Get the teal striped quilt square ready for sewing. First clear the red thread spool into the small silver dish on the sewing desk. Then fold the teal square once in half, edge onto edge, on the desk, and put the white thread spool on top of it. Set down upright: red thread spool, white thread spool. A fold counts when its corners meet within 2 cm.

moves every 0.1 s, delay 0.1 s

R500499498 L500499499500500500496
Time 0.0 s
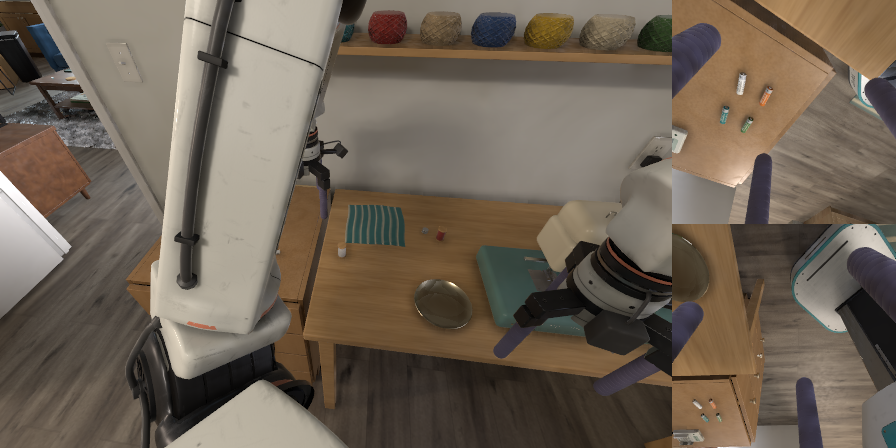C543 R571600294500600500561500421116e614525206 L482615389500600500561500421116e495494309

L506501500500501500500
L516505502500502500492
R500500499 L528511506500503500500
L539515510500504500496
L544517512501504500500e522515514
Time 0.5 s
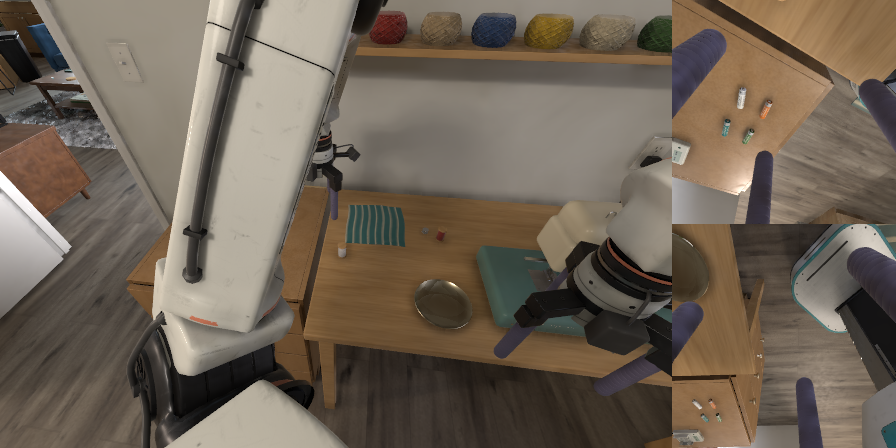C543 R571600294500600500561500421116e614525206 L494620392500600499558500418104e500497313

L546517511501504500496e523517513
L546516510500505499500e522518514
L545516511500505499496
L545517511501505499500
L545517511501505499496
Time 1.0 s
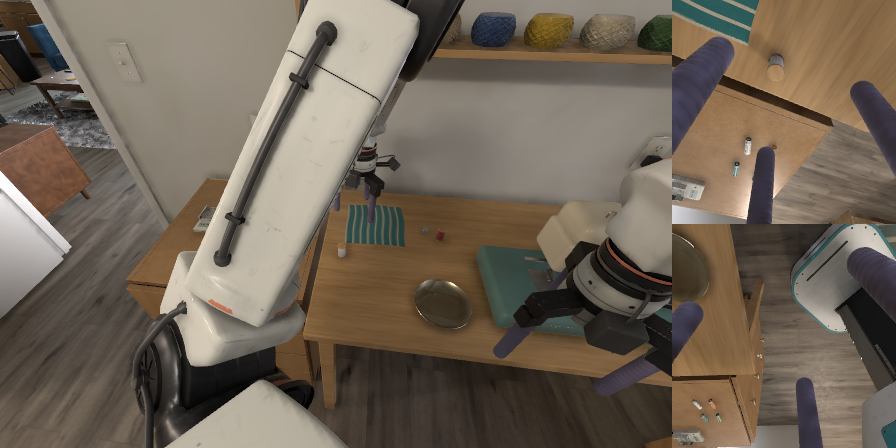C543 R571600294500600500561500421116e614525206 L519630399499600499550500413096e511507320

L545517511501504499500
L545517511501504499496e522525513
L546517511501505499500e522528513
L545516511500505500496e520529514
L545517512500505499500e519531515
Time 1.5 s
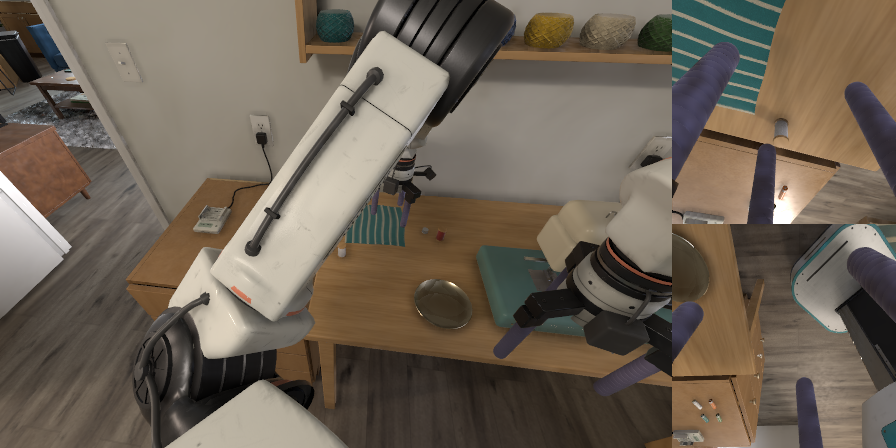C543 R571600294500600500561500421116e613525206 L544640406499600499542500409084e522520327

L545517512501505499496
L545517511501505499500
L545516511501505499500
L542516511501504499500
L538514510501504499500
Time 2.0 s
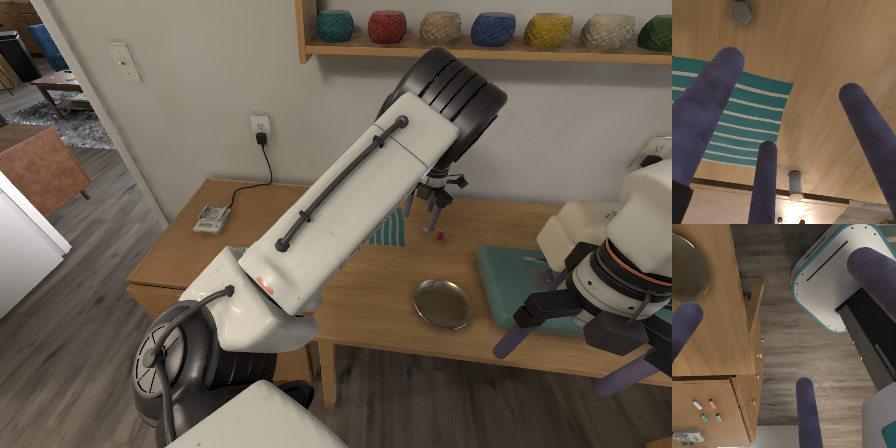C544 R571601294500600500561500421116e613525206 L568650413500600500534500406080e530539335

L529510507
L518506504501502499500
L509502502
L503499500
L500499499500500500500
